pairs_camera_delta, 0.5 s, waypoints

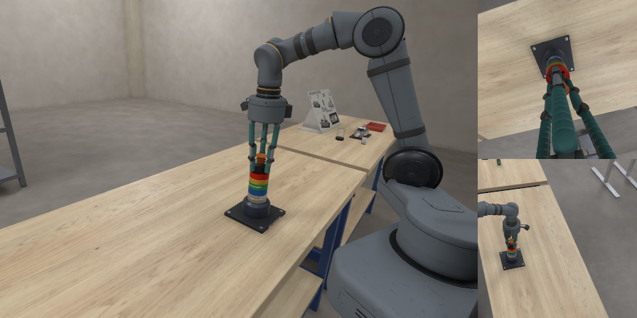R 63 20 774, -7 93 37, -16 35 -92, 34. Base. Camera 1323, 7 -93 -36

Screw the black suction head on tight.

position x=+0 y=+0 z=-1 rotation rx=-0.7 ry=+11.1 rz=+4.7 grip=-10 | base forward=+0 left=+0 turn_left=+0.0
